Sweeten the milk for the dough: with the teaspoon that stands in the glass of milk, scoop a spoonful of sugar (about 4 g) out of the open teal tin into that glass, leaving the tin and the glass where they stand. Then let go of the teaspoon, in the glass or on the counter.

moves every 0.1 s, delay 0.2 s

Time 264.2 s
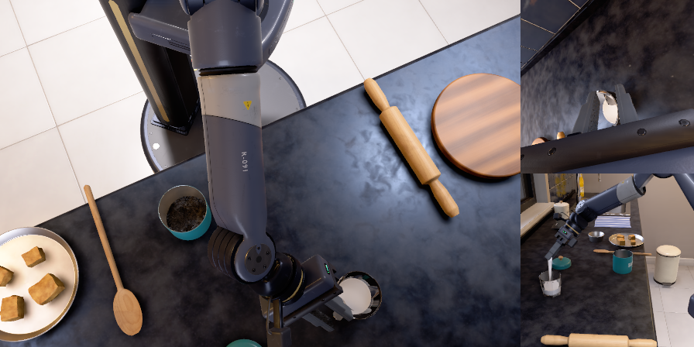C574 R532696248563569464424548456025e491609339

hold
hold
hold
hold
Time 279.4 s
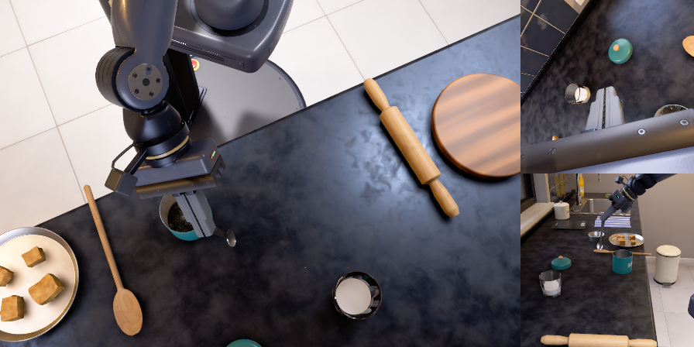C574 R477667281525572435406533501001e481580390

R467535515501510505500
R487549505501504502500
R497549501501502501500
R500539501
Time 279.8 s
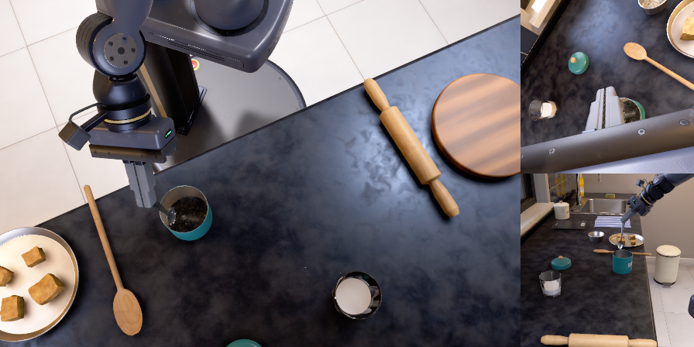C574 R459676290507574433405525518001e480580391

R500525501
R500517501500500499500
R497512503498500489500
R493510504496500479500
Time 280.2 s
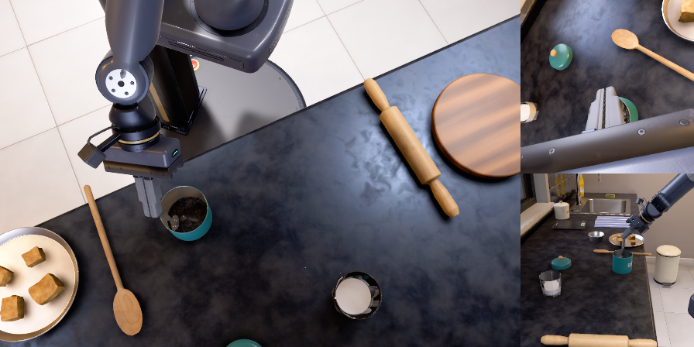C574 R458693290505574433405524520001e476584379

R491510506495500476500
R494512507496499477500
R498513508496499478500
R500512508497500481500
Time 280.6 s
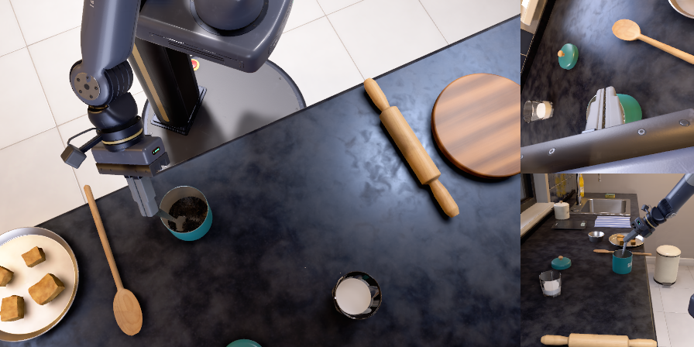C574 R456697292522567429414548518001e467587373

R501510507498500485500
R502507505498500489500
R501504504498500492500
R499502503499500494500
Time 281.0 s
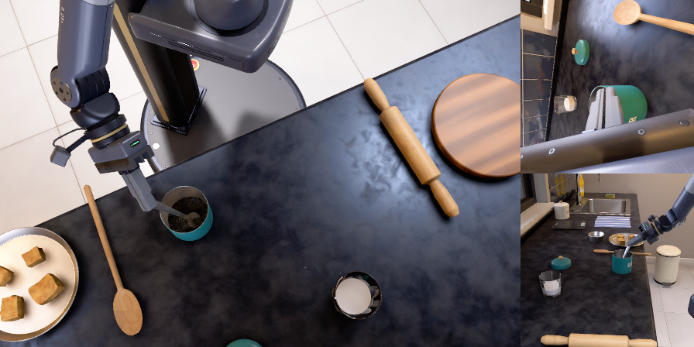C574 R455702295540554426431571514001e455594367

R496499502499500492500
R493496502498500488500
R491496503497500484500
R490496503497500483500
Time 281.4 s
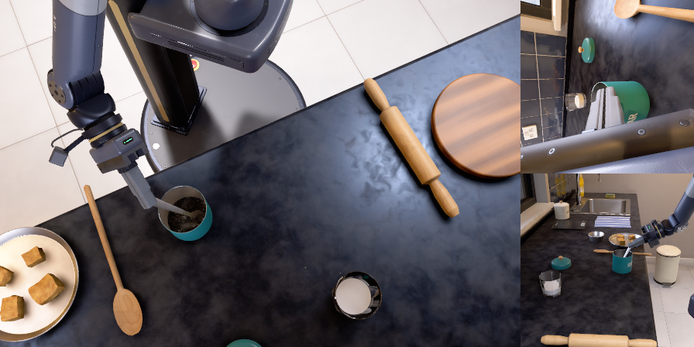C574 R454702296547546425441580512001e449598365

R492492502497500487500
R495487501498500490500
R495484501498500490500
R493483502498500490500
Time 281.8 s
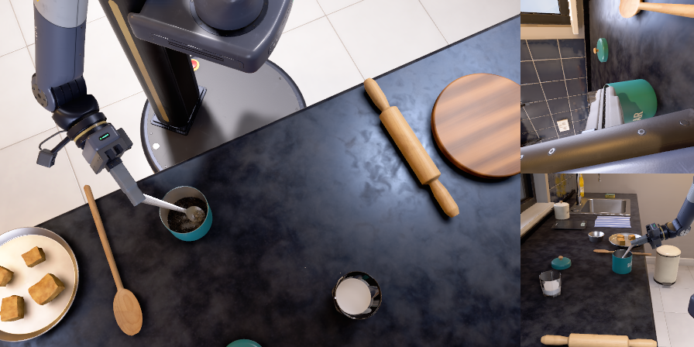C574 R450700297556531423461592508001e441604364

R491487502498500489500
R490491502498500488500
R494496502498500492500
R499499501
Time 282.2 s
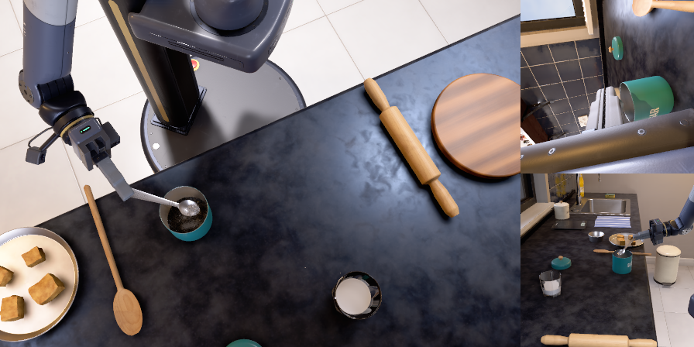C574 R447694298559519422476597505001e438605365

R501500500
hold
hold
hold
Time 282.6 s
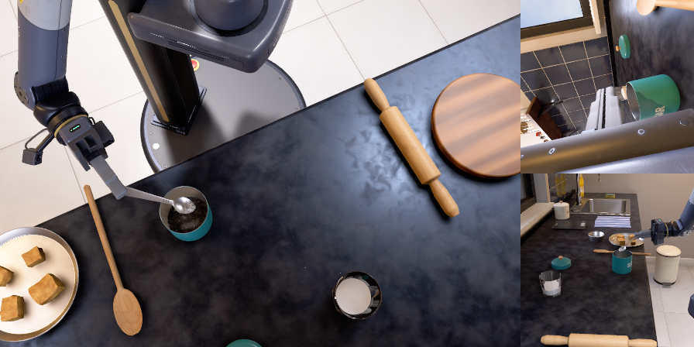C574 R445693298561514422483598504001e435607365

hold
R502500499
hold
hold
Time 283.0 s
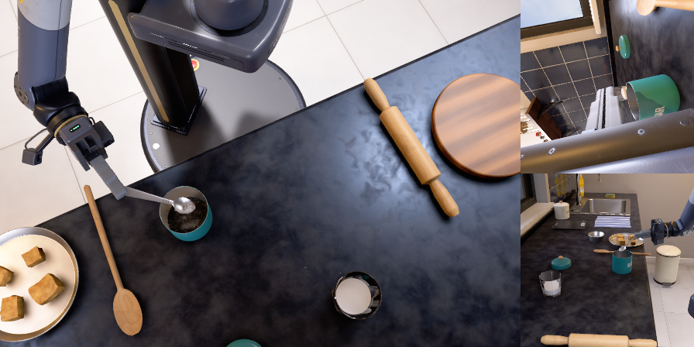C574 R445693298561514422482598504001e435607365

hold
R504493498500499499500
R510487494500497498500
R520485486500494498500
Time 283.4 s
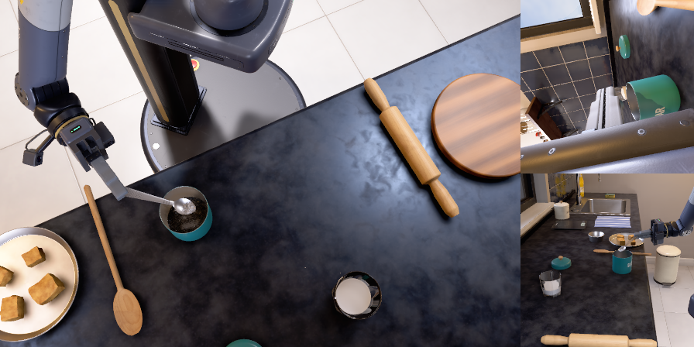C574 R445693298561514422482598504001e435607364

R528487478499492499500
R536489473499490500500
R541491470500488500500
R542493470500488500500
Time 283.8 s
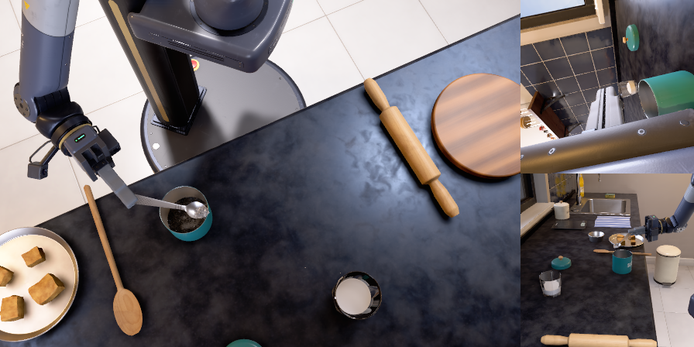C574 R452687292567512427485599502001e441605361

R543495469500488500500
R543496470500488500500
R543498470500489501500
R543499471500489501500
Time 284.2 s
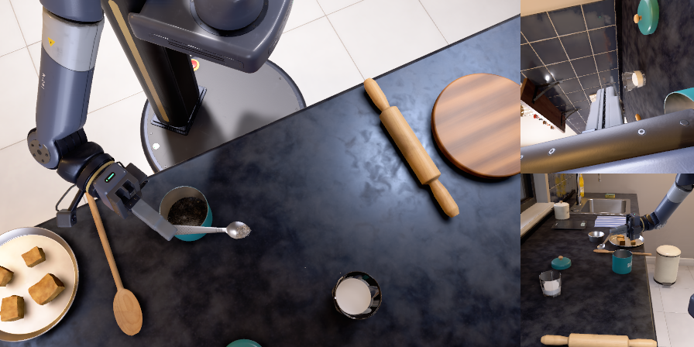C574 R470684278579512440484599499001e450607352

R543499472499489501500
R543500472499489502500
R543500472499489503500
R543501473499489503500
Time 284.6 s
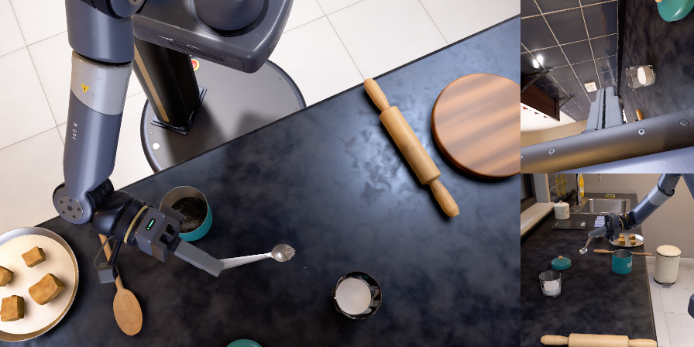C574 R489684265589513455483599496001e459612342

R544502474498489504500
R544504475497490506500
R542505478496491508500
R533504485493493511500
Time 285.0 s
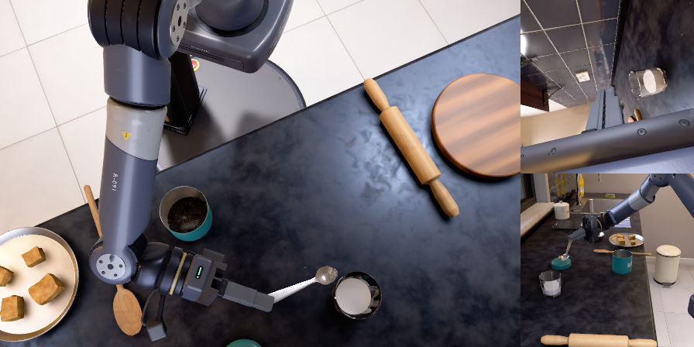C574 R508684252594517471480597491001e469620332

R522501494491496514500
R513497501491499515500
R509493505491500516500
R508492506490500516500
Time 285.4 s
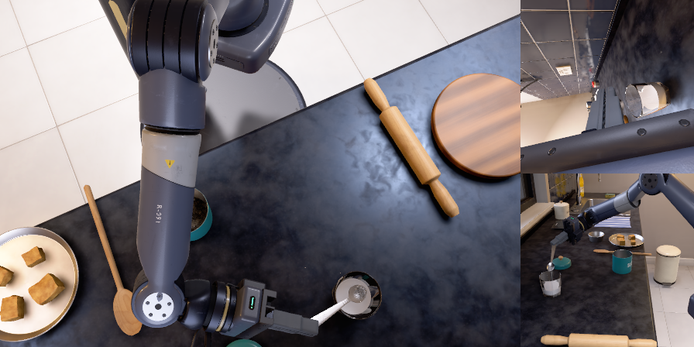C574 R523686245593531480465592480001e477624328

R509492507490500516500
R510494507491500515500
R510494507492500514500
R509496506493500513500
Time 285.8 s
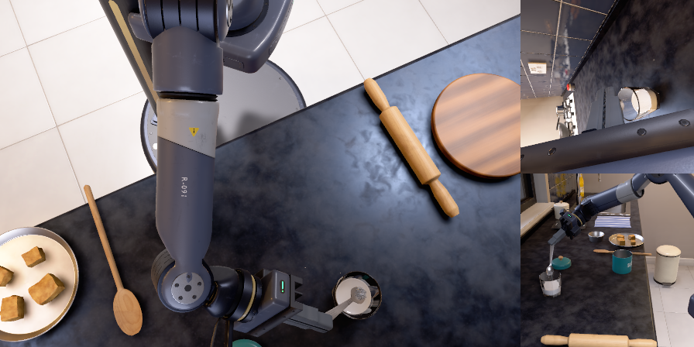C574 R527684247584549474445577468001e482613335

R507497505494500510500
R504498504496500505500
R501499502499500502500
hold
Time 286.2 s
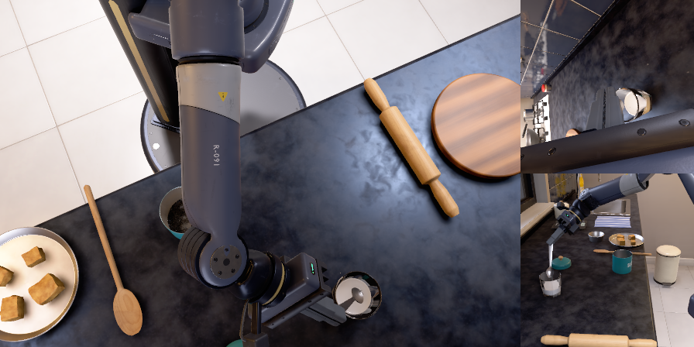C574 R531682249573561468432561460001e488605342

hold
hold
hold
hold
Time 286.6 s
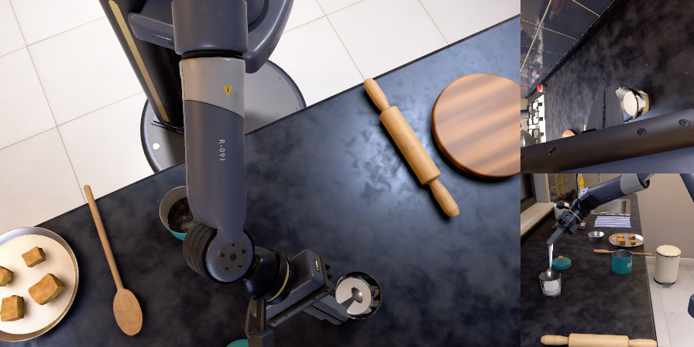C574 R531682249572561468431560460001e488605342

R499499502
hold
hold
hold
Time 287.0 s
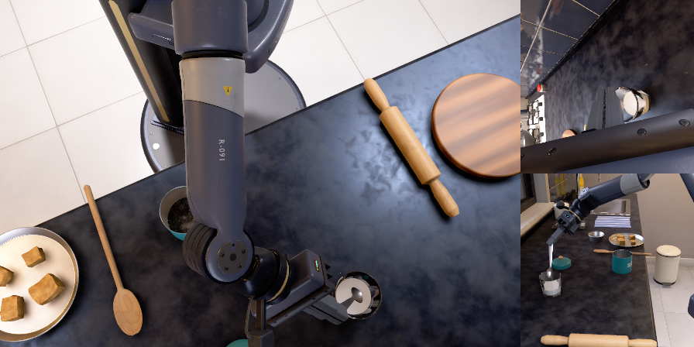C574 R531682250572561468431560460001e488605342

R501487502499500502500
R498474505498501504500
R480471515497503504500
R459478524497504504500
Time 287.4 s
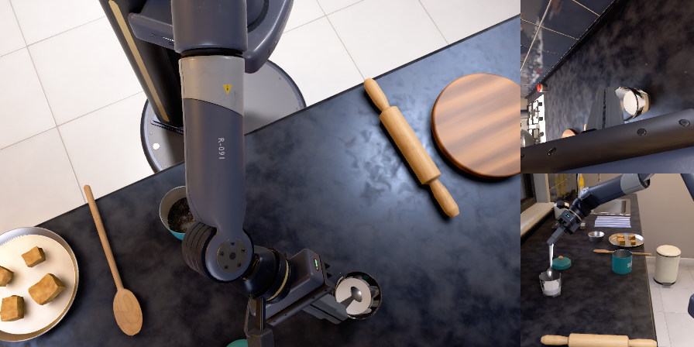C574 R531680250572562468430559459001e488604343

R447484528497504505500
R443488530498505506500
R443492531498505506500
R442495532497505506500
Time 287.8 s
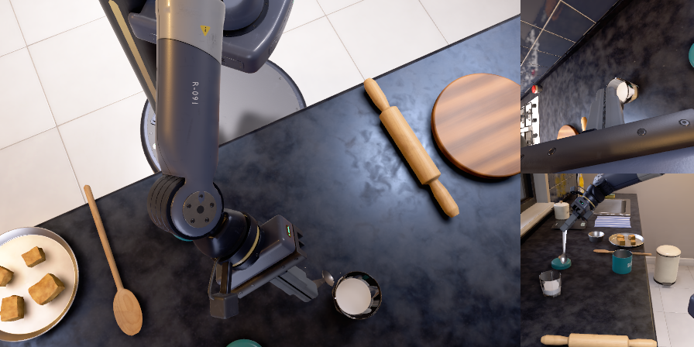C574 R516670258565565461424552461001e483594356

R442497531498505506500
R443498531498505506500
R442501531498505506500
R441504531498506506500
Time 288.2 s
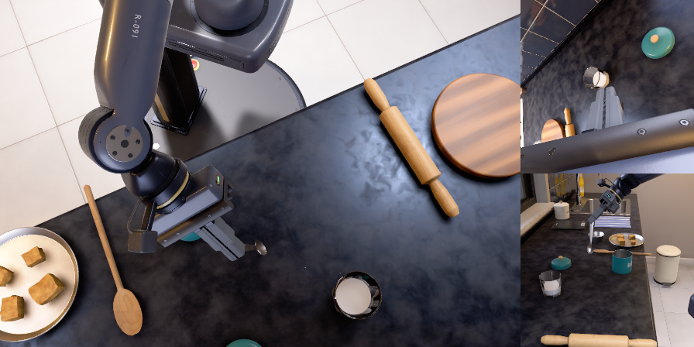C574 R491668272556569454417544465001e477586371

R443510530499506506500
R448518527499505506500
R467535517
R487549507500501502500
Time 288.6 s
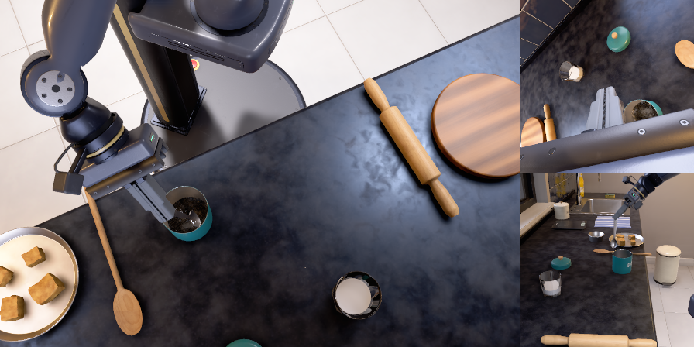C574 R466669285546571447411536471001e473583380

R498548501
R500538501
R500526501
R500517501501500499500
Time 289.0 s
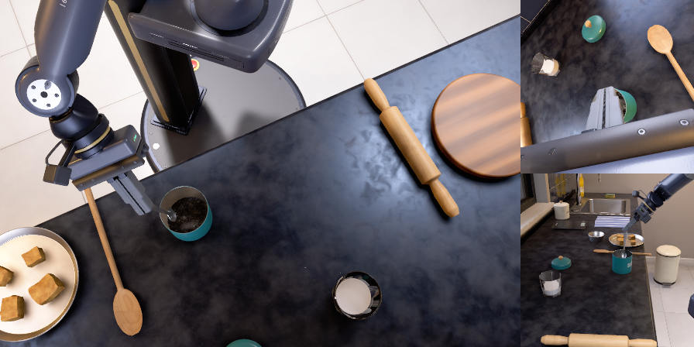C574 R457687290542572445409533473001e466587374

R498512500503500490500
R496511499506500481500
R496511498507500479500
R500511500506500481500
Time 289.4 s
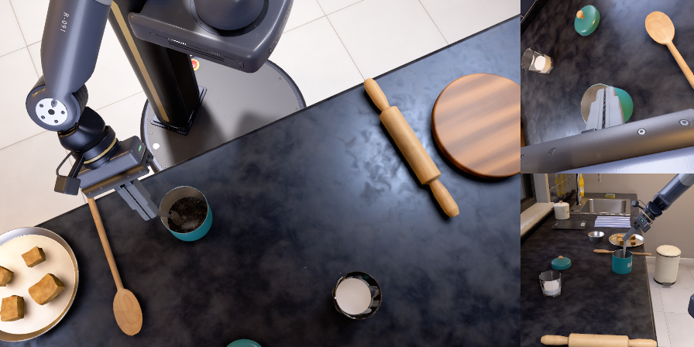C574 R457696290546571447411539474001e461591368

R501511501505500483500
R503510501504500486500
R503508501504500489500
R502506501503500491500
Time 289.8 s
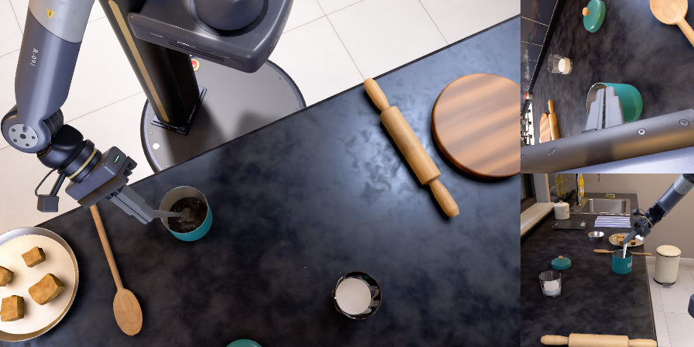C574 R455700290566558452427565478001e450600360

R500504500502500493500
R499501500502500494500
R496498499503500492500
R493496498504500489500
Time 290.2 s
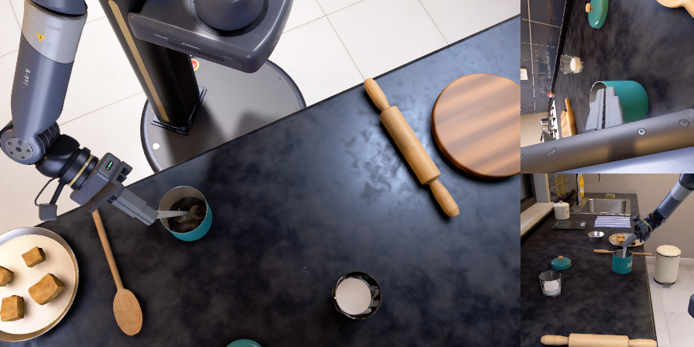C574 R456703290574549455438576482001e445606356

R490496497505500486500
R491496497505500484500
R492492498504500486500
R495486499503500490500
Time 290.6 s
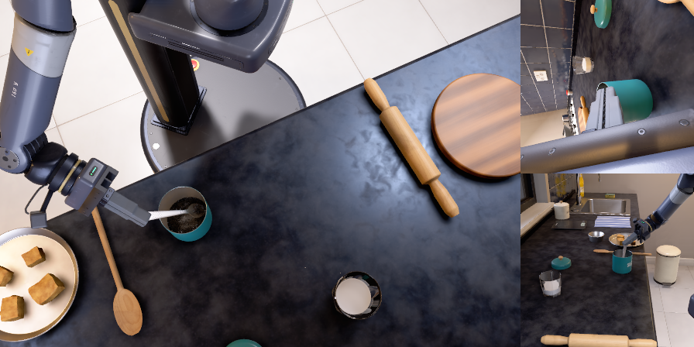C574 R453702289582539457452587486001e440612353

R495483499502500491500
R493483498503501490500
R491487497504501488500
R491491498503500488500
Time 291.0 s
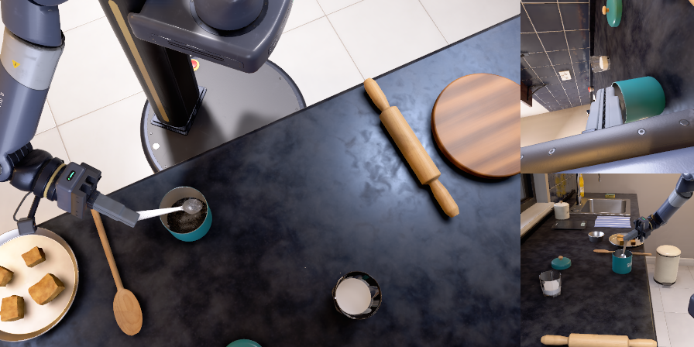C574 R450697288588526459468594491001e436617352

R495496498502500493500
hold
R501499501500500499500
hold
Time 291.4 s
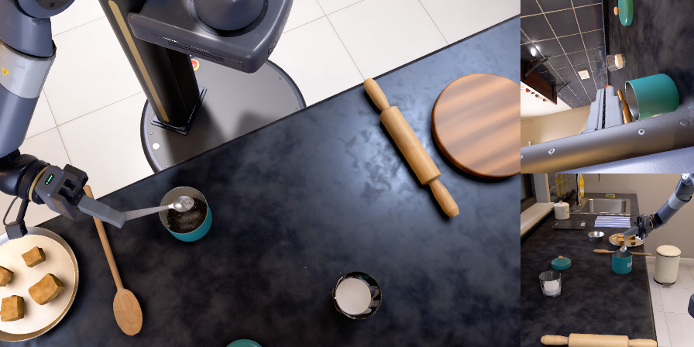C574 R446693287590514459482598495001e433621351

hold
hold
hold
R502499500
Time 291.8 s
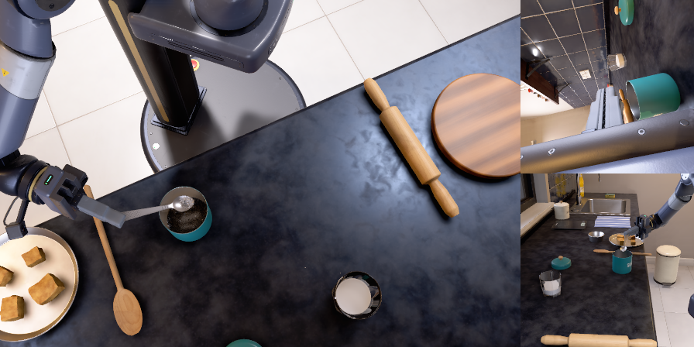C574 R446693287590513459483599496001e433622351

R502499499
hold
hold
hold
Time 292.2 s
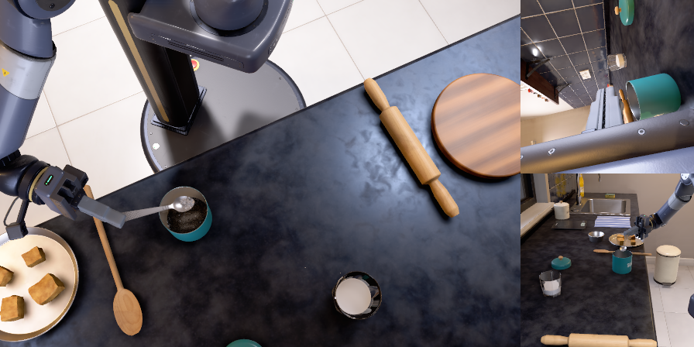C574 R446693287590513459483599495001e433622351

R506493498
R511487495500499499500
R522485489500498499500
R532487483500497499500
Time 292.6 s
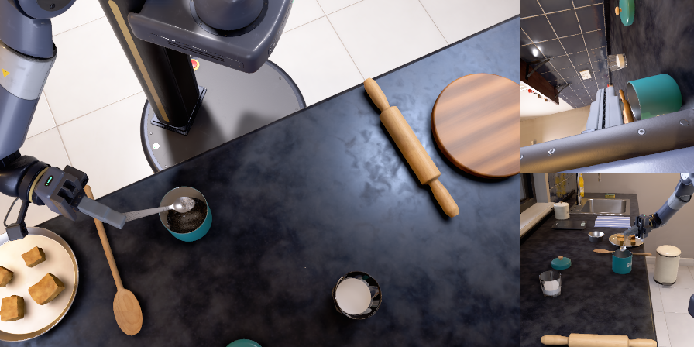C574 R447692286590513459483599495001e433621351

R541488478500496499500
R545491475500496499500
R548493473500496500500
R548495474500496500500
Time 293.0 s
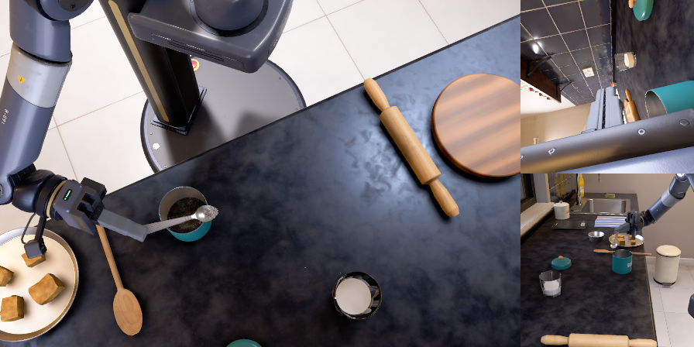C574 R459686279592512464485599495001e441618347

R547497475500496501500
R548498475499496501500
R547499475499496501500
R548499474499496502500
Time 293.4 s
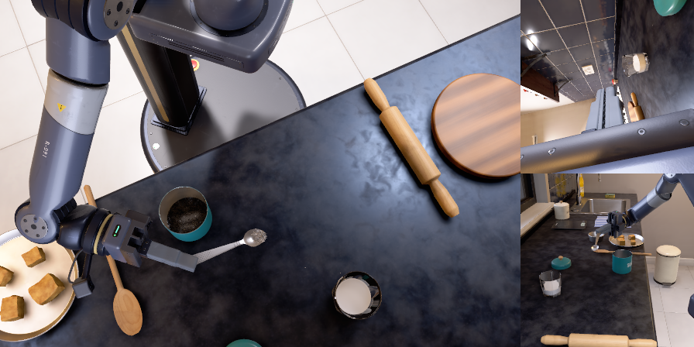C574 R480684267595512470485599494001e453618339

R547500475498496503500
R547502476498496504500
R547503477497496505500
R546504478496496507500
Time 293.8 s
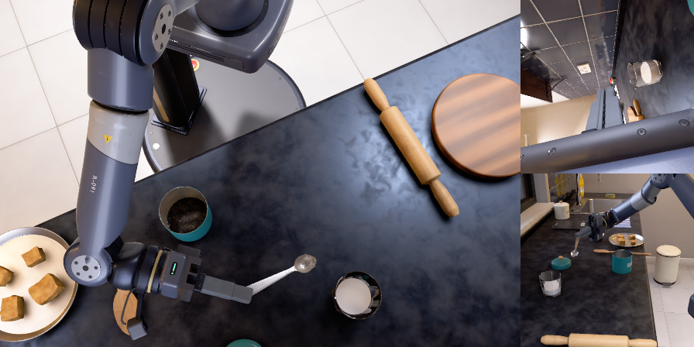C574 R500684255596515476483598491001e464622332

R538504485493498511500
R527504493491499515500
R516498500490500516500
R510494503490500516500
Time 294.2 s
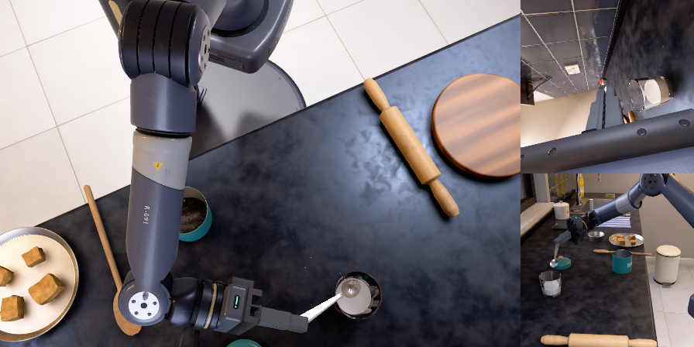C574 R520686246595524481472595484001e475626328

R508492506491500516500
R509492507491500516500
R510493507490500516500
R510494507491500515500
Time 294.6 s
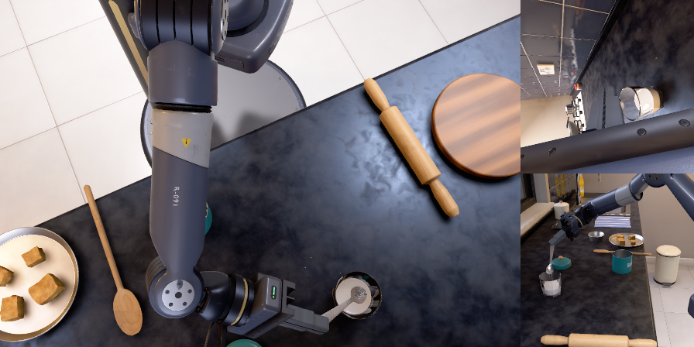C574 R526685246587544476451582471001e481616333

R509496507493500513500
R507497506494500510500
R505498503496500506500
hold
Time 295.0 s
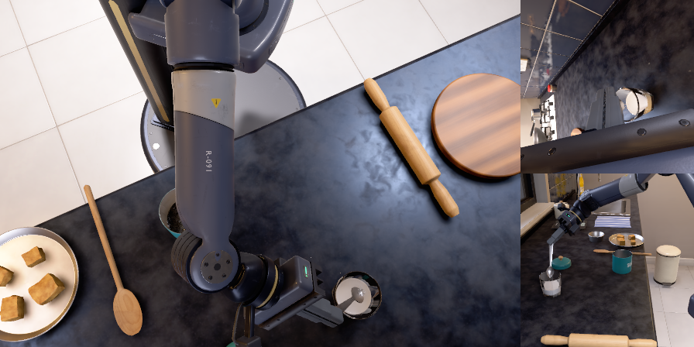C574 R530682249574559469433563461001e487606342

hold
hold
hold
hold
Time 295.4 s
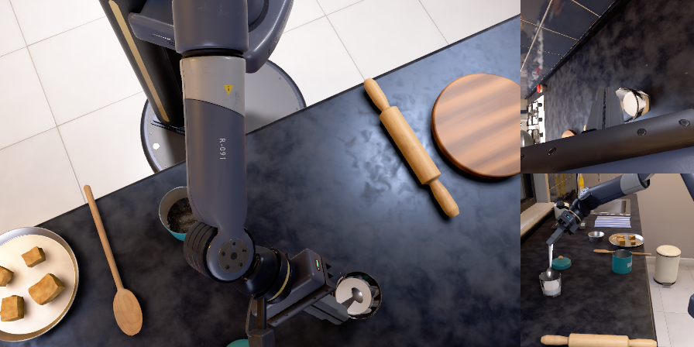C574 R531682249572561467431560459001e488605343

R499500502
hold
hold
hold
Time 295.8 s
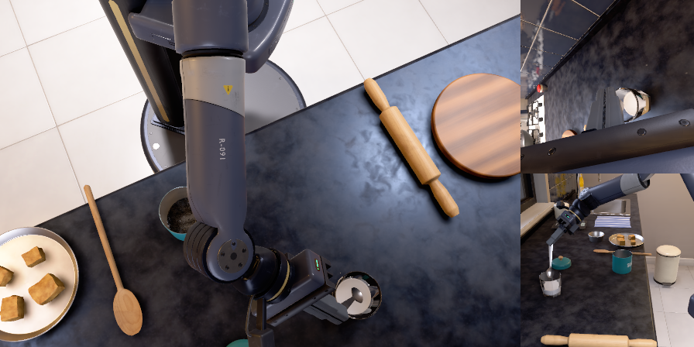C574 R531682250572561468431560459001e488605343

R500486502499500502500
R498473506498501504500
R480471516497502505500
R460478526497504505500
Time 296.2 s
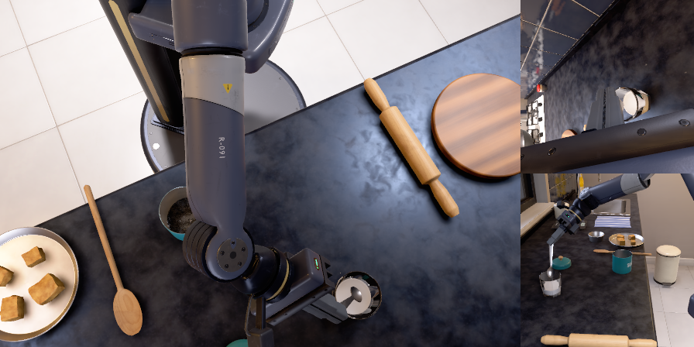C574 R531678250571562467430558459001e488602346

R448483533497505506500
R447488535497505507500
R445491535497505508500
R444494535497505508500
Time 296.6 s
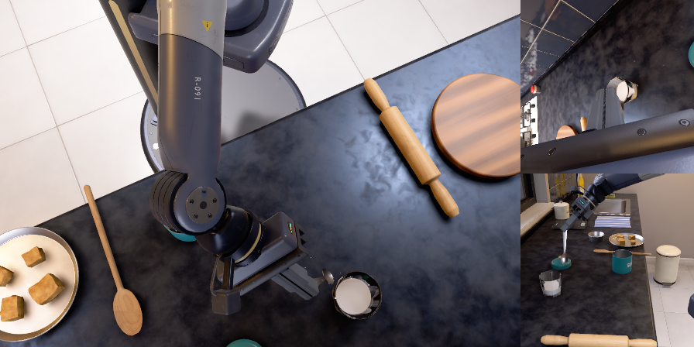C574 R516670260564566461424551461001e484593358

R443496536497505508500
R444498536497505508500
R443501536497505508500
R444504535498505508500
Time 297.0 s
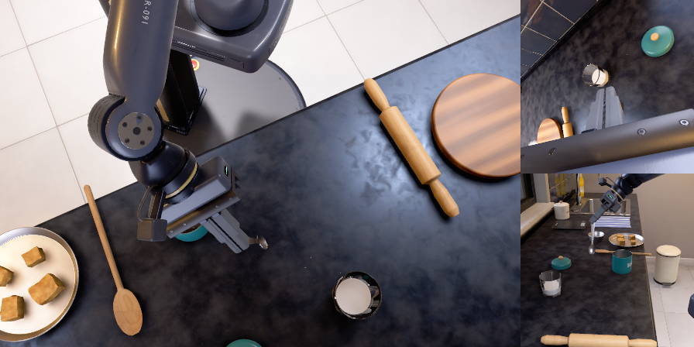C574 R492667275553570452416540465001e479585374

R444509534498505508500
R449517531498505508500
R468534520499504505500
R486549508
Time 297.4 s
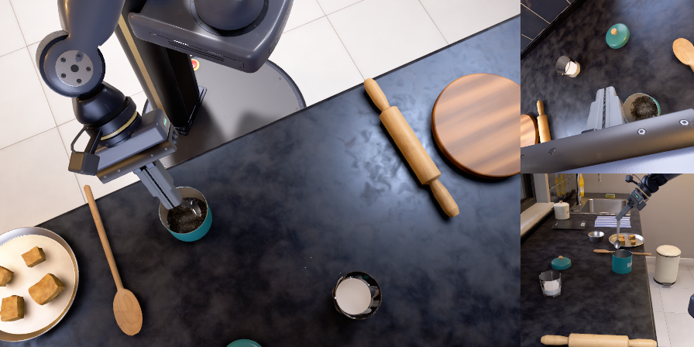C574 R468669290541573445409529470001e476581386

R497549501
R500539501
R501526501500500501500
R500517500501500499500
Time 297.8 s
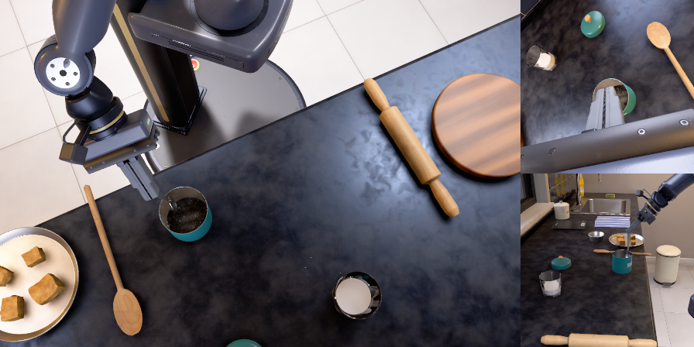C574 R459686295536574443407525473001e470584380

R496512498503500490500
R492510496506500480500
R492510494508500476500
R496511493507500477500
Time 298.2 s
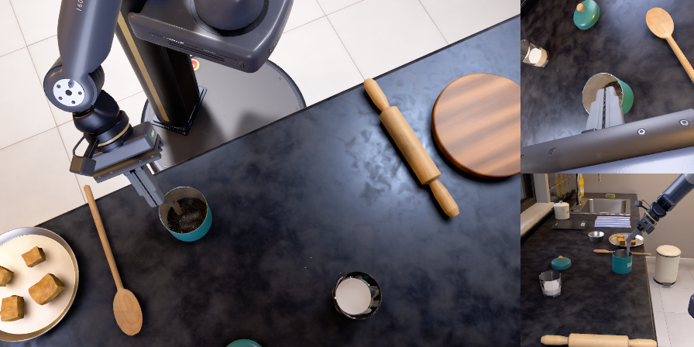C574 R459695295541573445409531473001e465588373

R499512493506500479500
R501512492506500482500
R502510493505500486500
R502507495503500489500
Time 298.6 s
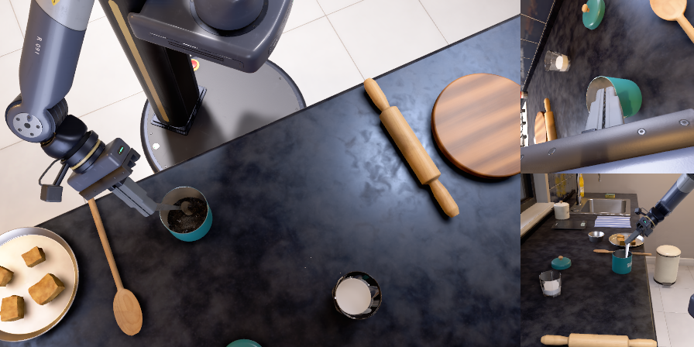C574 R456700292564560451425562478001e451598362

R501504497502500492500
R499501498502500494500
R496498498502500492500
R493496498503500489500
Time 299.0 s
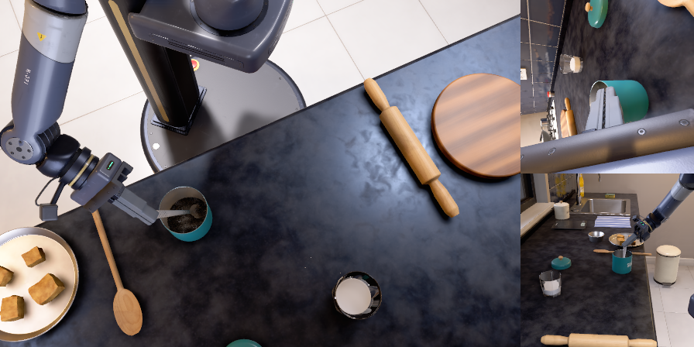C574 R456703290574550455438576482001e445606356

R491496498505500485500
R490496497505500483500
R492492498504501486500
R495486499503501490500
